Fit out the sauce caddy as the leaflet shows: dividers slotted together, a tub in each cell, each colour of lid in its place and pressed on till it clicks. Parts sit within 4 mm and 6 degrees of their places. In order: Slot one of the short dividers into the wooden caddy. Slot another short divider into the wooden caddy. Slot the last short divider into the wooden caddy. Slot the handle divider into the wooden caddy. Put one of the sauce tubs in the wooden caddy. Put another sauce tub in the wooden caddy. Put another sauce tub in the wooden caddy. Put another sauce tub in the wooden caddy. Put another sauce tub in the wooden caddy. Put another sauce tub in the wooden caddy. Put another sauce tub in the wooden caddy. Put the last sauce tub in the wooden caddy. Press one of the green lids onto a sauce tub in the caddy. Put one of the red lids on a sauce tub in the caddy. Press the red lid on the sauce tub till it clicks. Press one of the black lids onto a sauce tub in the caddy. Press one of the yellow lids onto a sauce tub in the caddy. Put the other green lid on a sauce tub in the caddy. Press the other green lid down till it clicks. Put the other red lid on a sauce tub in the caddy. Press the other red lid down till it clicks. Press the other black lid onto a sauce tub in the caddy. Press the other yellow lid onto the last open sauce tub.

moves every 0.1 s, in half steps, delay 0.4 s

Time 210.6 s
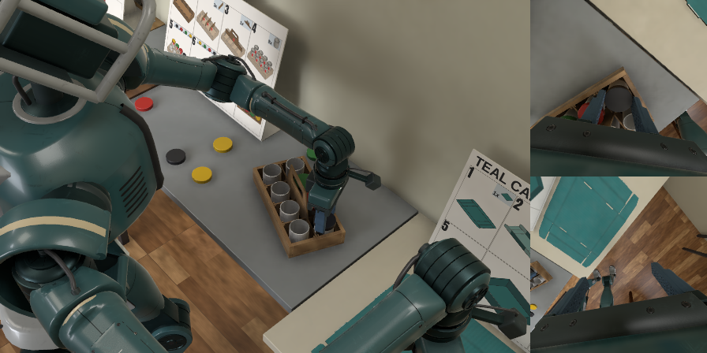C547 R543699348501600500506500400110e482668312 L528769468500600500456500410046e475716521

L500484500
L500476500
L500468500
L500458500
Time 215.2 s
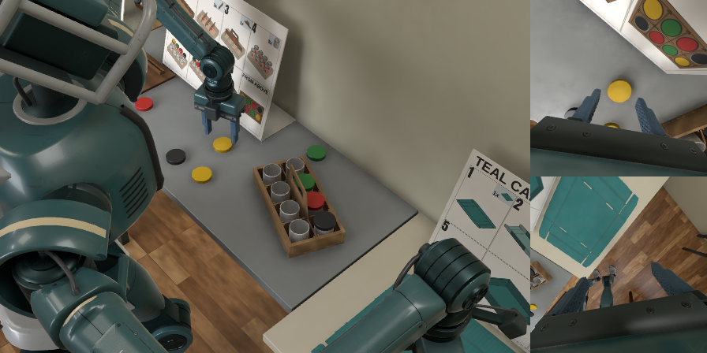C547 R543699348501600500506500400110e482668312 L471773539500600500590500456062e419669561

L500518500
L499512502
L500506500
hold
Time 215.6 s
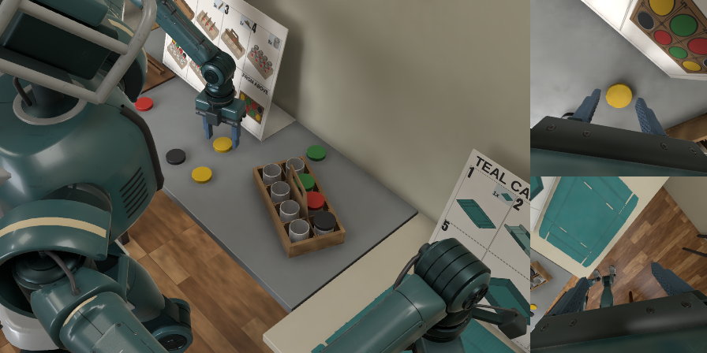C547 R543699348501600500506500400110e482668312 L472778539500600500590500456062e420673561

L500500500
L500500500502500501476
hold
hold
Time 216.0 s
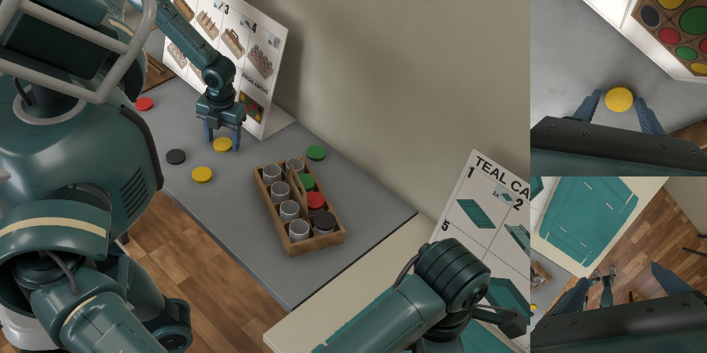C547 R543699348501600500506500400110e482668312 L472780539500600500590500456062e420675561

hold
hold
hold
hold
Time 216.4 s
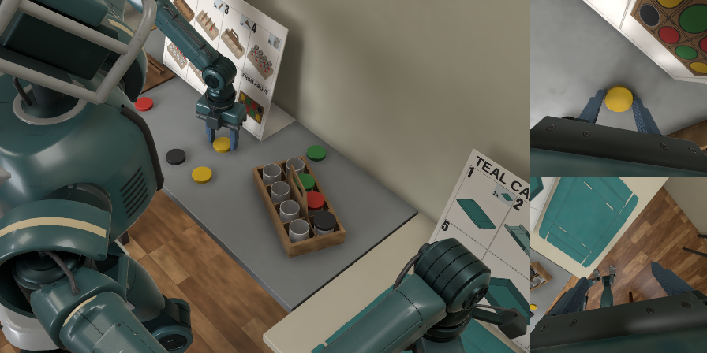C547 R543699348501600500506500400110e482668312 L472780539499600500590501456047e420676561

hold
L500482500
L500462500
L501436498
L506422494
L527426482498500499500
L551442464
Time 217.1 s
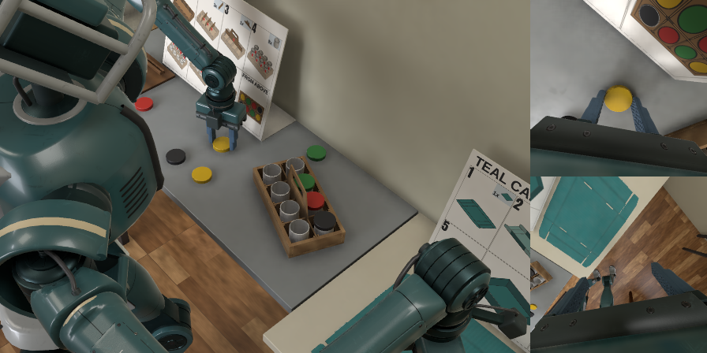C547 R543699348501600500506500400110e482668312 L472779539499600500590501456046e420675561

L566462453500502500500
L575476447
L577482446
L579482444
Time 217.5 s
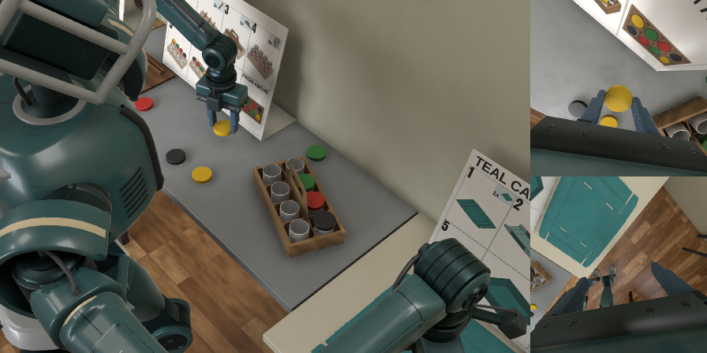C547 R543699347501600500506500400110e482668312 L474764537500600500590500457046e418665560

L576484445e569590472
L576486445
L575492447
L570502450
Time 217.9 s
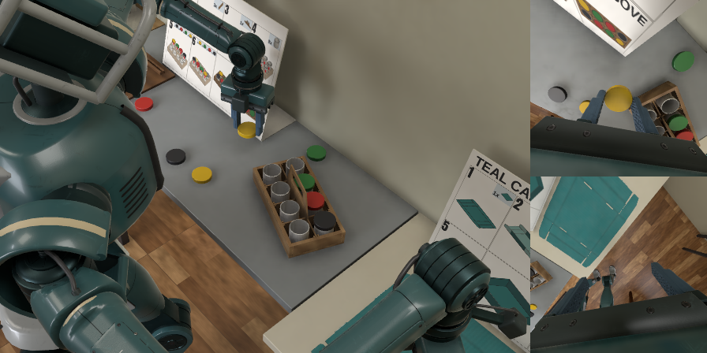C547 R543699348501600500506500400110e482668312 L490757526500600500590500456046e425684560

L552512463
L531520475
L514514490
L504506498
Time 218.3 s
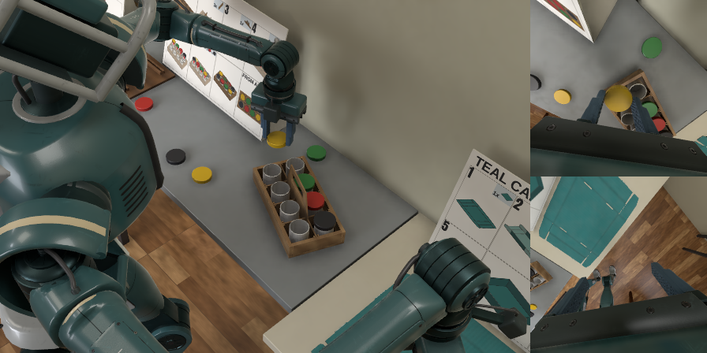C547 R543699348501600500506500400110e482668312 L506754515500600500590500456046e441702553

hold
hold
hold
L499510504
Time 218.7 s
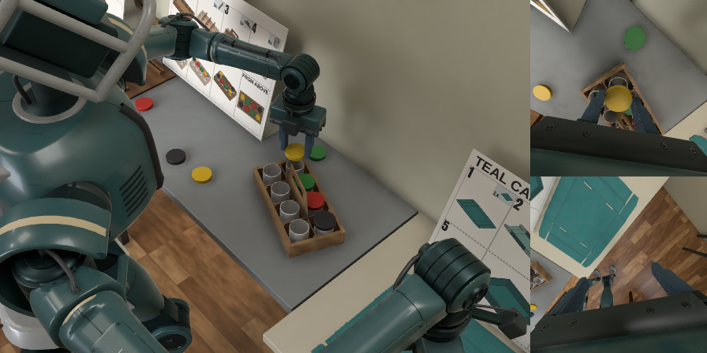C547 R543699348501600500506500400110e482668312 L515757509500600500590500456046e450708547

L499520509
L499528509
L501530506498500499500
L502530501
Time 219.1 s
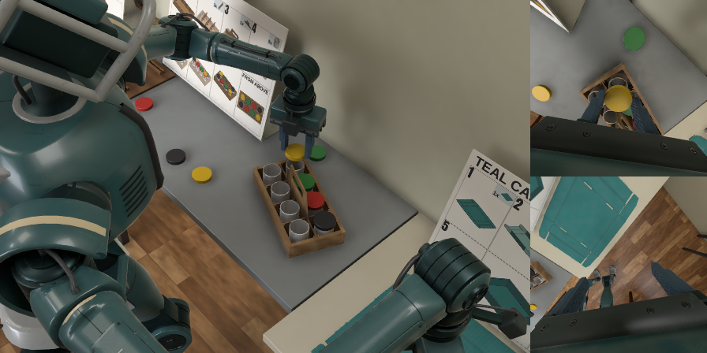C547 R543699348501600500506500400110e482668312 L515757509500600500590500456046e450708547

L500524500
L500514500
hold
hold
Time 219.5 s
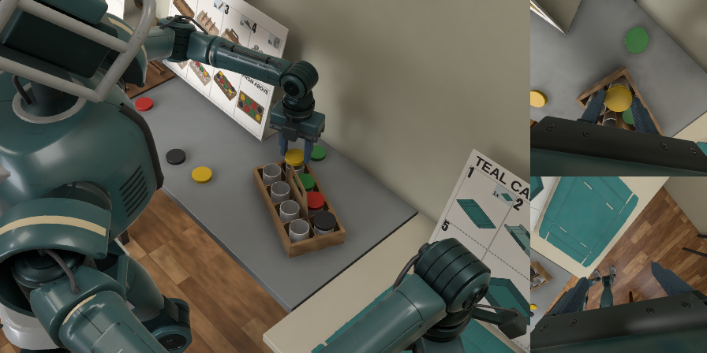C547 R543699348501600500506500400110e482668312 L515764510500600500590500456046e448709547

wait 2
L500500500499500502500
hold
L501502498
L500504500502500501500
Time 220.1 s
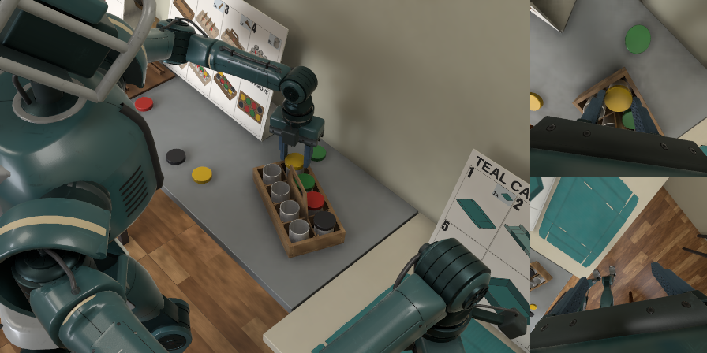C547 R543699348501600500506500400110e482668312 L515766510501600500590499456046e448710547

L500504500
L500504500
hold
L498504499
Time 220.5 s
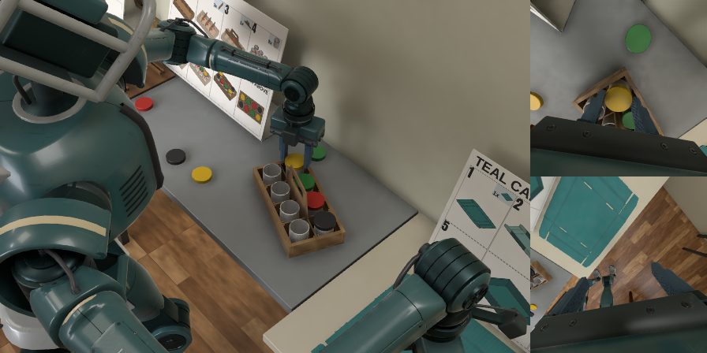C547 R543699348501600500506500400110e482668312 L515766510500600499590500456046e448710546

hold
L498506499
L499508502
L499508502
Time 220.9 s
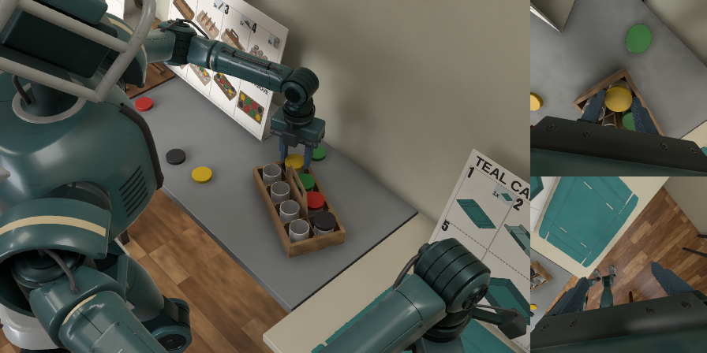C547 R543699348501600500506500400110e482668312 L515767510499600500590500456046e448710546

L497510501
hold
L498510499
L500506500
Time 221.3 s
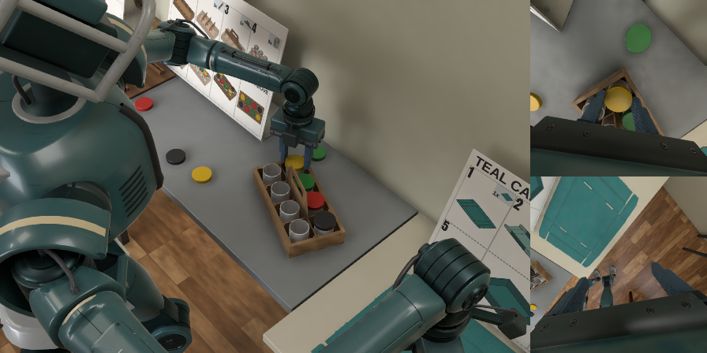C547 R543699347501600500506500400110e482668312 L515767510500600500590500456046e448711546

L500508500
L500508500
L500508500
L500510500
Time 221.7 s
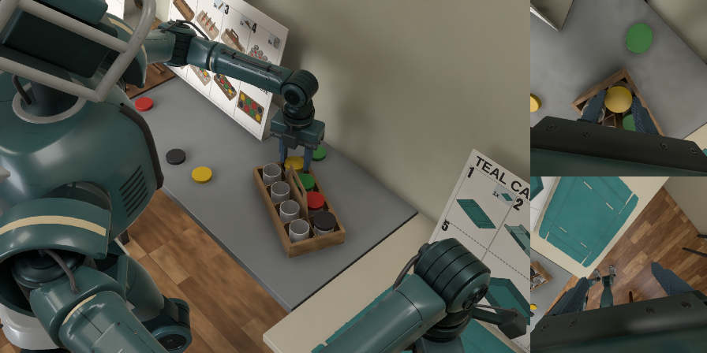C547 R543699348501600500506500400110e482668312 L515768510500600500590500456046e448711546

hold
L500512500
hold
L500514500
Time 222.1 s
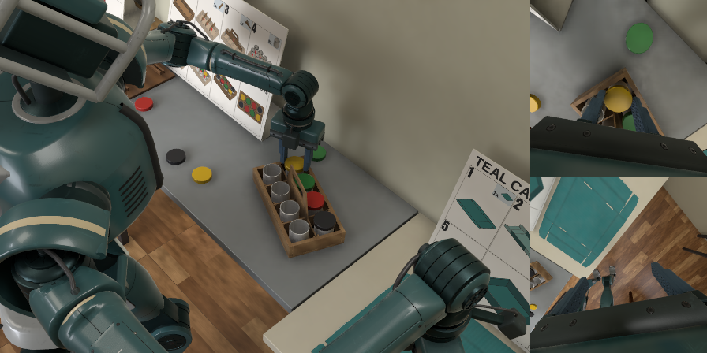C547 R543699347501600500506500400110e482668312 L515769510499600500590501456046e448711546

L499516502
L502502501
L500502500
L500502500
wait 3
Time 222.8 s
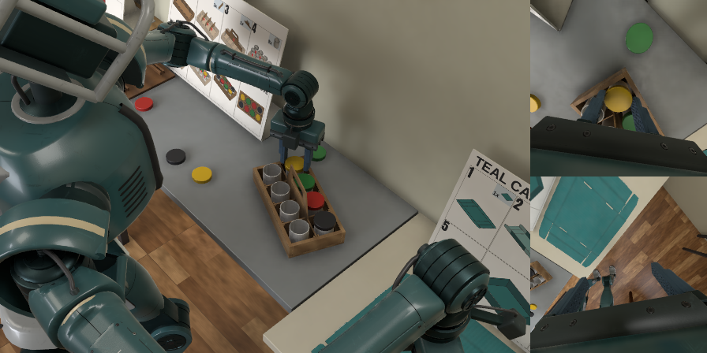C547 R543699347501600500506500400110e481668312 L515768510499600500590501456046e448711546

L497500501
L498496499
hold
L502498497
L501500496
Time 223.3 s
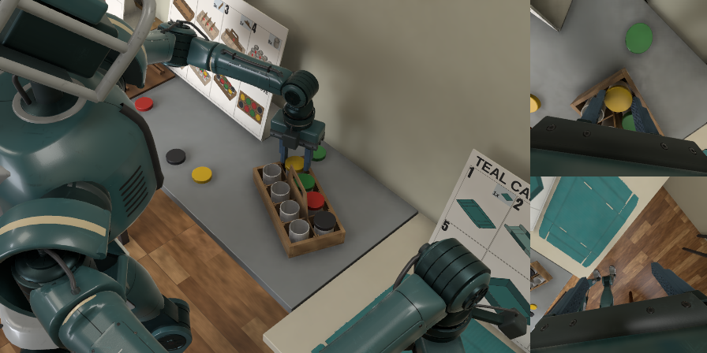C547 R543699348501600500506500400110e482668312 L515768510500600500590500456046e448711546

hold
L501502498
hold
L500504500
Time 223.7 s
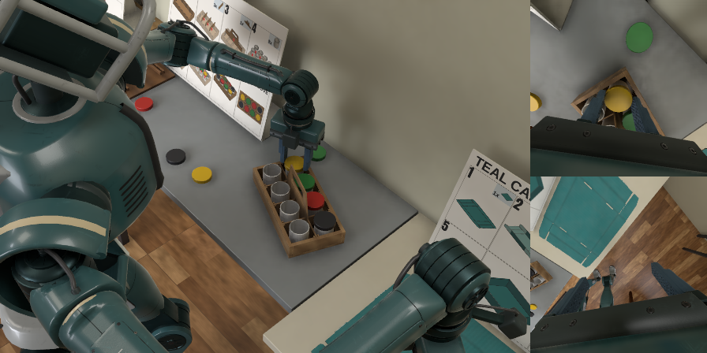C547 R543699348501600500506500400110e482668312 L515768510499600500590501456046e448711546

hold
hold
hold
hold
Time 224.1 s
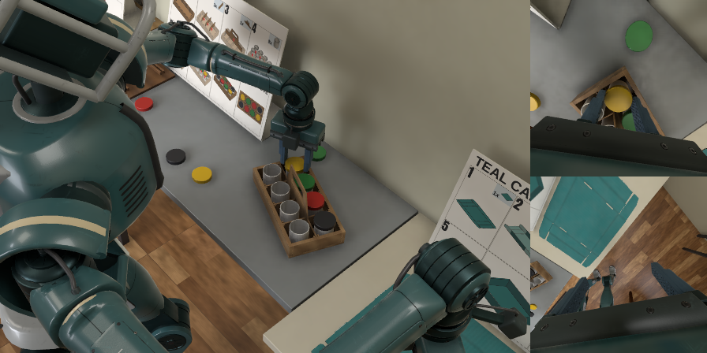C547 R543699348501600500506500400110e482668312 L515768509499600500590500456046e448711546

L500502500500500500514
L500502500500500500505
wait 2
L500498500
L500492500
L500486500
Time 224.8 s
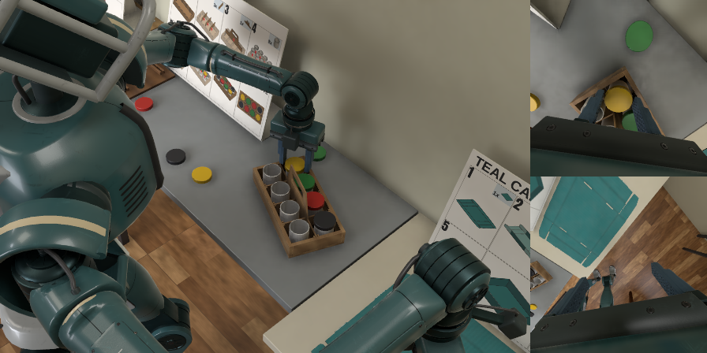C547 R543699348501600500506500400110e482668312 L515769509500600500590500456051e448711546

L500480500
L502476501
L506472506
L510476514501508498511
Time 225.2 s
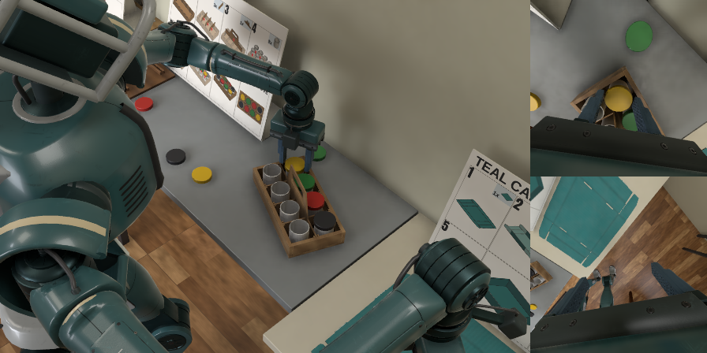C547 R543699348501600500506500400110e482668312 L515768509500600500590500456051e448711546

L515484524503522495500
L518494531506532494500
L521500533506534494500
L520502531504534493500
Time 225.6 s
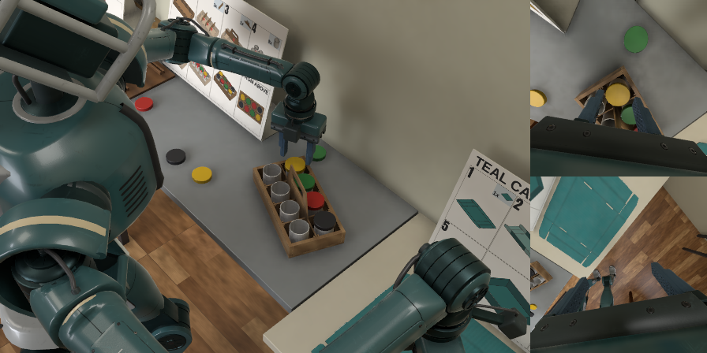C547 R543699348501600500506500400110e482668312 L515763510500600500590500456051e449710546

L520502531504534493500
L520502531506534492500
L520504531506534492500
L520506531507536493500
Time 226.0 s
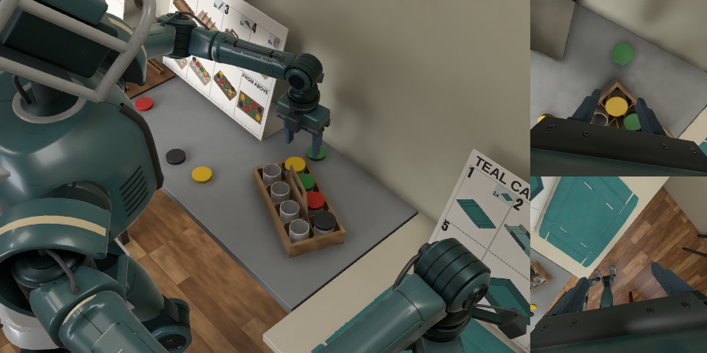C547 R543699348501600500506500400110e482668312 L519761517504600503577499436062e449707548

L519506530507536493500
L517512528504534493500
L516520523504534493500
L513526516504526493500
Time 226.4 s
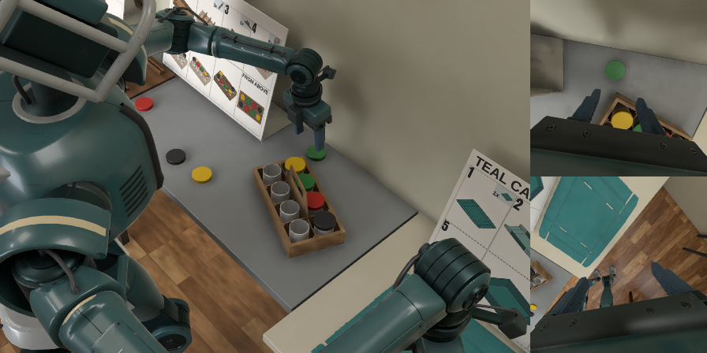C547 R543699348501600500506500400110e482668312 L523762524511599505557498418062e448705549

L511530512
L506530509
L504526505
L503520502
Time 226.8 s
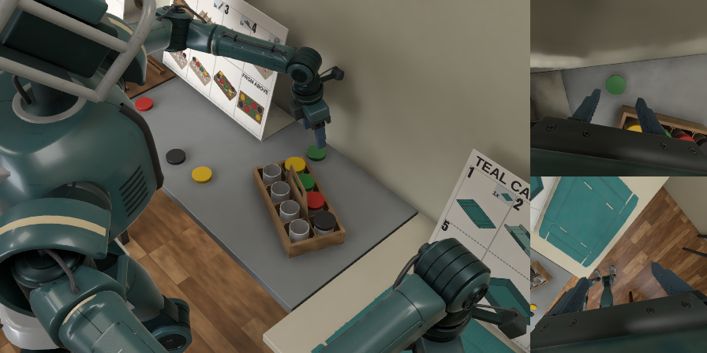C547 R543699348501600500506500400110e482668312 L527765529517598506534499406062e447704550

L502516501
L502510501
hold
hold
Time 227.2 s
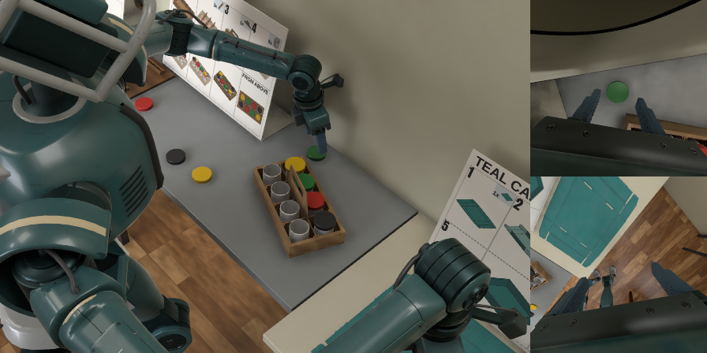C547 R543699348501600500506500400110e482668312 L528771531518598506532500405062e447706549

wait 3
L500506500
L500512500
L498516499
L500518500
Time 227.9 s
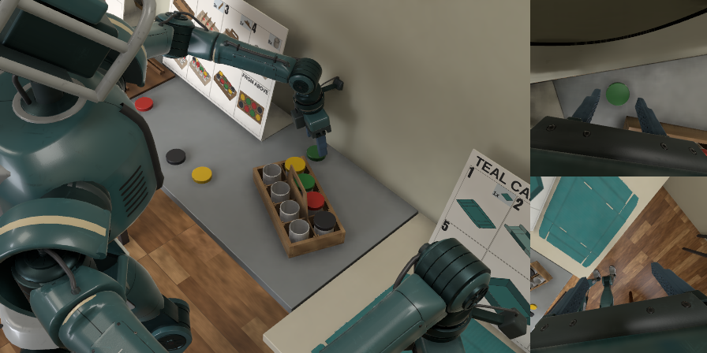C547 R543699348501600500506500400110e482668312 L528773531518598506532500405062e447707548

L500522500
L500522500
L500518500
L500512500
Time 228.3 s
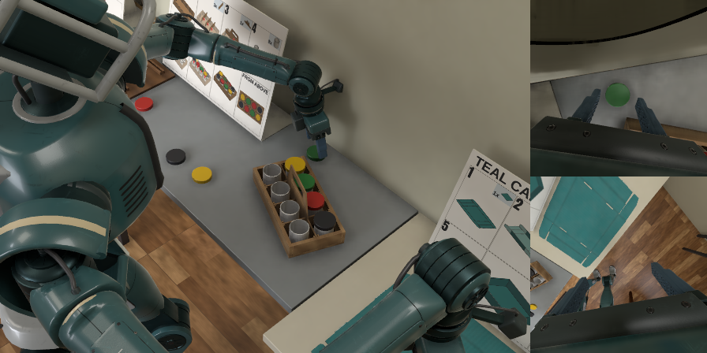C547 R543699348501600500506500400110e482668312 L528775531518598506532500405062e447708548

L500506500
hold
hold
L500500500502500501481
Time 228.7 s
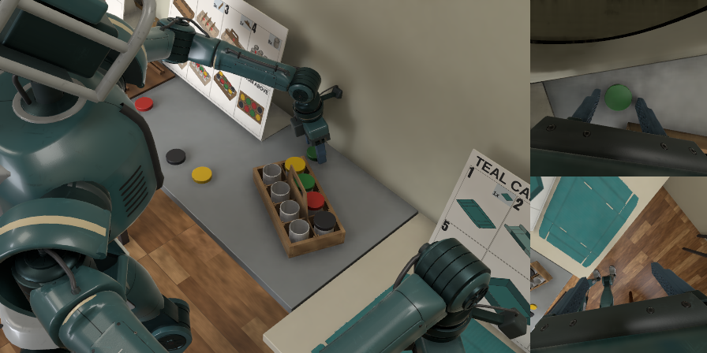C547 R543699348501600500506500400110e482668312 L528779531518598506532500405062e448710547

hold
hold
hold
hold
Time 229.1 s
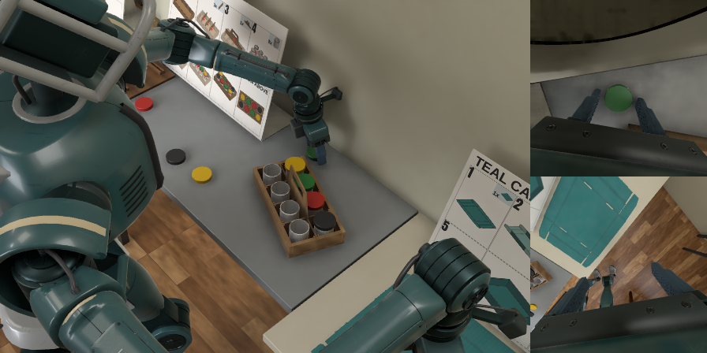C547 R543699348501600500506500400110e482668312 L528780531518598506532500405062e448710547

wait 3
L500488500
L500472500
L500450500
L500436500e499470516
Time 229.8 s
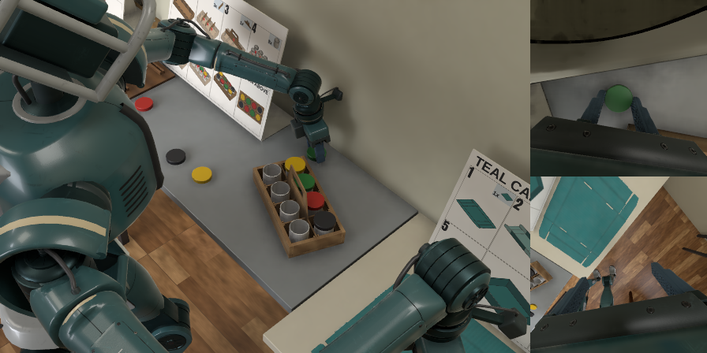C547 R543699348501600500506500400110e482668312 L528780531518598507532500405046e448710547

L499424497
L498418492
L493424474
L488438451
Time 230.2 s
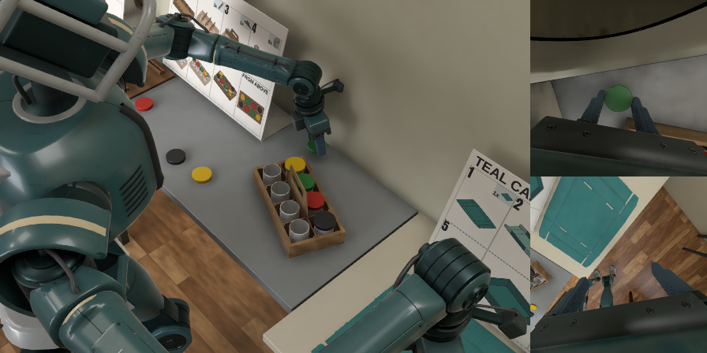C547 R543699348501600500506500400110e482668312 L528772531518598507532500405046e447708548

L484454431
L480472422
L479482416497502501500
L479488416
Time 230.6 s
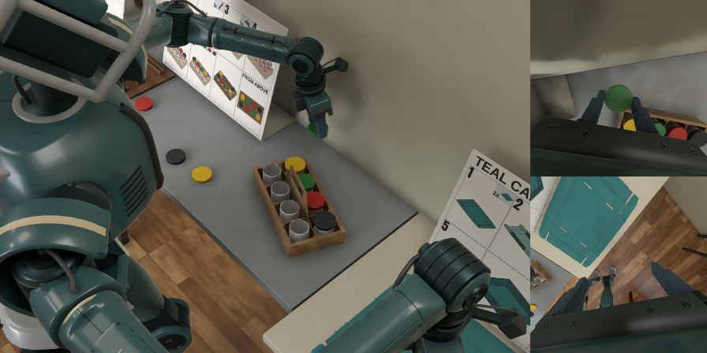C547 R543699348501600500506500400110e482668312 L528758528518598507532500405046e447702551

L479492416
L477492417
L472492416
L468492418e532518471
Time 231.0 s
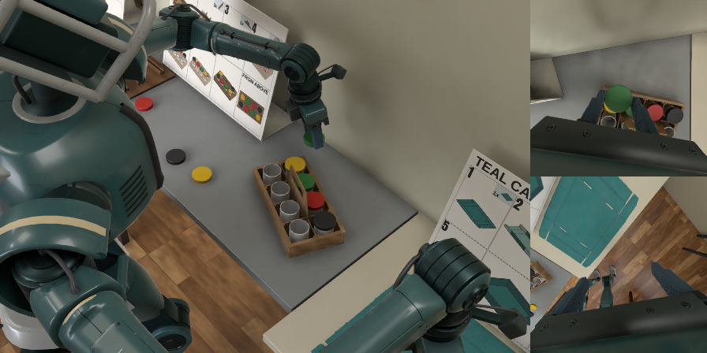C547 R543699348501600500506500400110e482668312 L523750510518598506532500405046e451703549

L460494423
L455500431
L463522451
L477542470
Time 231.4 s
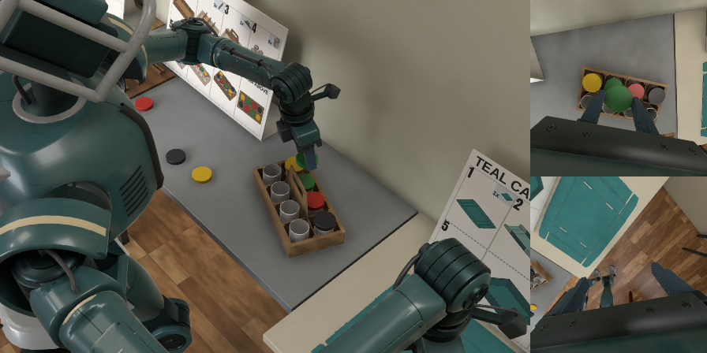C547 R543699348501600500506500400110e482668312 L518748491518598506532500405046e457708543

L492544487
L498534499
L502516501
L500506500
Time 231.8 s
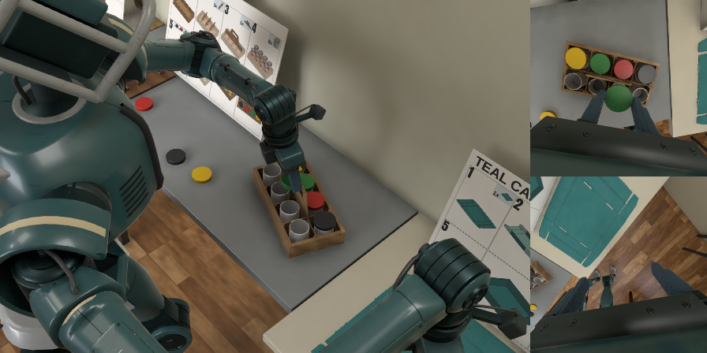C547 R543699347501600500506500400110e482668312 L510750479518598506532500405046e461712538

L500500500
hold
hold
hold
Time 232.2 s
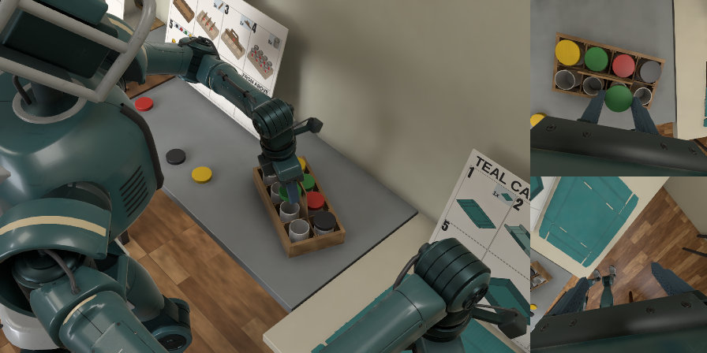C547 R543699348501600500506500400110e482668312 L509756478518598505532499405046e459715537

L503506499
L503514499
L501522498
L503528499501498498500
L503530499
L500528500
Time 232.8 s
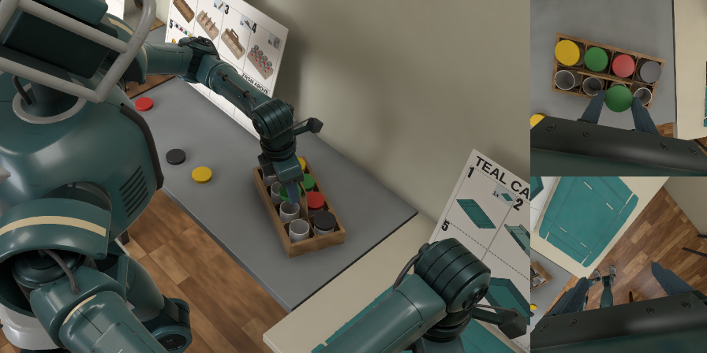C547 R543699348501600500506500400110e482668312 L510757478518598505531499405046e459715537

L500524500
L500518500
hold
hold
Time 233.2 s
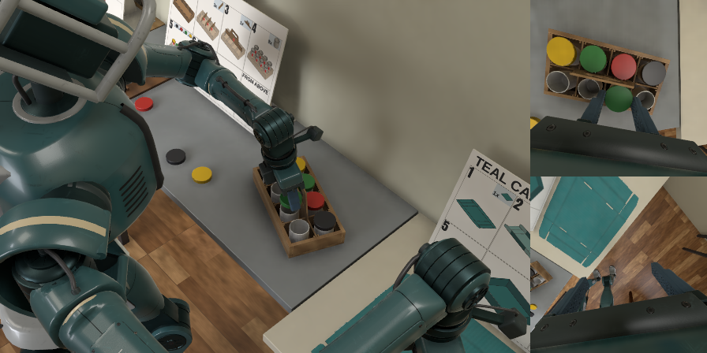C547 R543699348501600500506500400110e482668312 L510762478519598506532500405046e458717536

L500500500
hold
hold
L500500500502500501500
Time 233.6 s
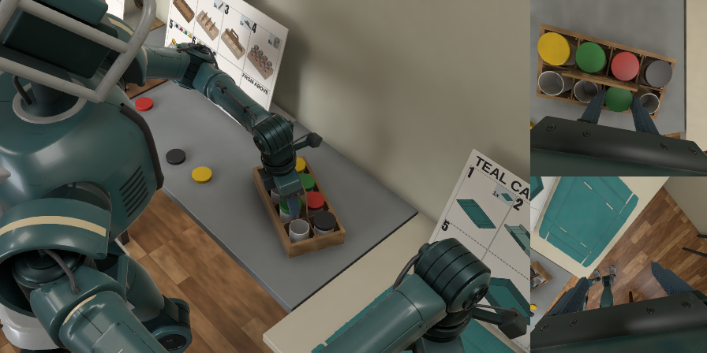C547 R543699348501600500506500400110e482668312 L510766478519598506532500405046e457718536

hold
L499502497
hold
L500502500
L500502500
hold
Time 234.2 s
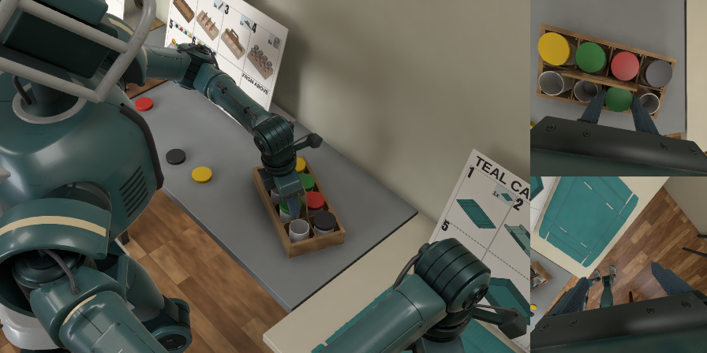C547 R543699348501600500506500400110e482668312 L510766478518598507532500405046e457718536

L500502500
L500502500
L500504500
hold
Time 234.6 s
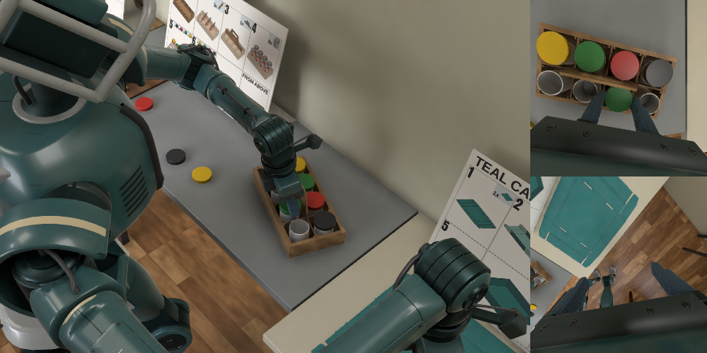C547 R543699348501600500506500400110e482668312 L510767477518598507532500405046e457719536

L500502500
hold
hold
hold
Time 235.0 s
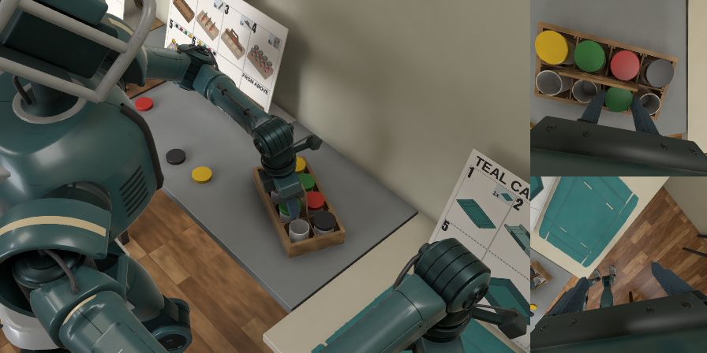C547 R543699348501600500506500400110e482668312 L510767477518598507532501405046e457719536

hold
L500500500499500502514
L500500500499500502506
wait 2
L500498500499500504500
L500494500495500514500
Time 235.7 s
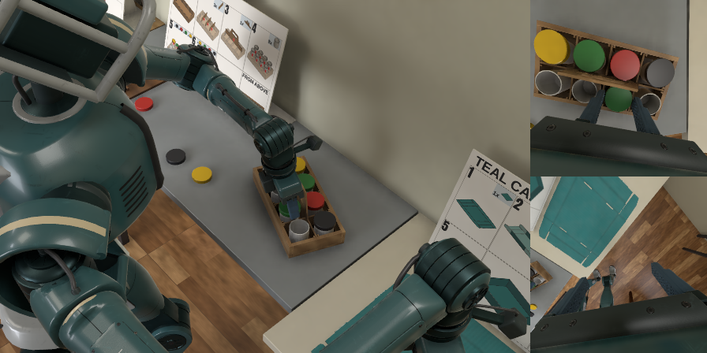C547 R543699348501600500506500400110e482668312 L510768477517598506532500405052e457719536

L500492500493500522500
L500492500490500525500
L500492500492500519500
L498496499
